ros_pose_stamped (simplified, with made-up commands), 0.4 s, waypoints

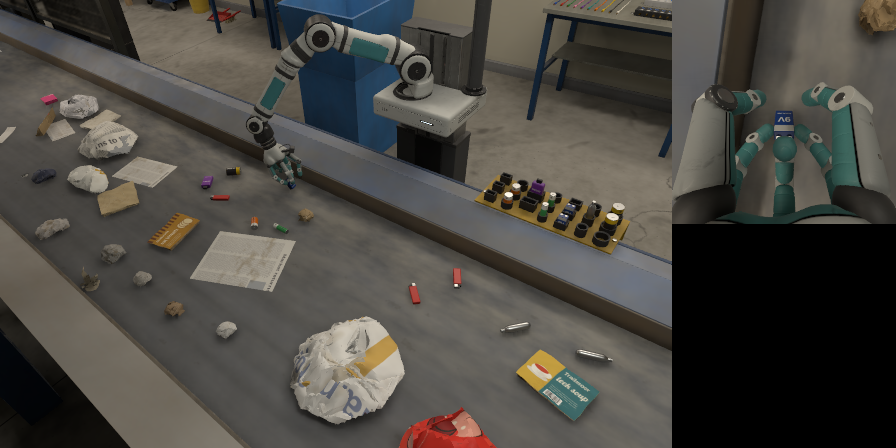R 469 -308 49, -9 40 -91, 72 -60 -33, 43, tips 0 -46 147, 44 -15 147, 12 17 149, 13 -17 93, -20 -7 149. Base. Camera 1477 933 1189, -53 -53 -66, -65 76 -8
pose: {position: {x: 0.4689, y: -0.3084, z: 0.0492}, orientation: {x: -0.894, y: -0.396, z: -0.039, w: 0.204}}
gripper: {position: 0.0431}
thumb: {thumb_x: 0.0000, thumb_y: -0.0465, thumb_z: 0.1470}
index: {index_x: 0.0445, index_y: -0.0148, index_z: 0.1470}
middle: {middle_x: 0.0121, middle_y: 0.0175, middle_z: 0.1488}
ring: {ring_x: 0.0128, ring_y: -0.0167, ring_z: 0.0932}
little: {little_x: -0.0198, little_y: -0.0066, little_z: 0.1487}
base: {forward: 0.0000, left: 0.0000, turn_left: 0.000}

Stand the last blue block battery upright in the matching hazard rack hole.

pose: {position: {x: 0.4690, y: -0.3059, z: 0.1096}, orientation: {x: -0.894, y: -0.397, z: -0.039, w: 0.205}}
gripper: {position: 0.0421}
thumb: {thumb_x: 0.0000, thumb_y: -0.0466, thumb_z: 0.1470}
index: {index_x: 0.0446, index_y: -0.0149, index_z: 0.1469}
middle: {middle_x: 0.0107, middle_y: 0.0162, middle_z: 0.1482}
ring: {ring_x: 0.0126, ring_y: -0.0169, ring_z: 0.0937}
little: {little_x: -0.0189, little_y: -0.0059, little_z: 0.1478}
base: {forward: -0.0001, left: 0.0000, turn_left: 0.000}
